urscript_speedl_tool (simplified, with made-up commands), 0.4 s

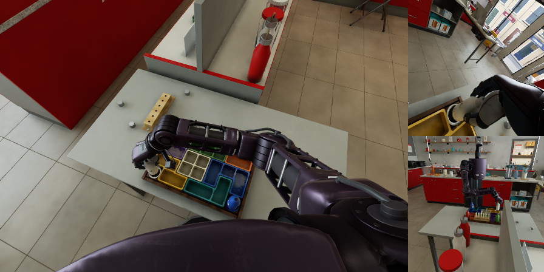R -183 588 217, 0 100 0, -99 0 -14, 28, tips 13 16 105, 20 57 105, 4 57 106, -8 36 47, -18 35 43. Base. Camera 700, 0 88 48, 100 0 0

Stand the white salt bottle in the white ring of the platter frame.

speedl(in_tool([0.003, 0.001, 0.054, 0.00, 0.00, 0.00]), a=5)
rq_move(211)
set_thumb([0.000, 0.000, 0.000])
set_index([0.000, 0.000, 0.000])
set_middle([0.000, 0.000, 0.000])
set_ring([0.000, 0.000, 0.000])
set_little([0.000, 0.000, 0.000])
set_base([0.000, 0.000, 0.000])
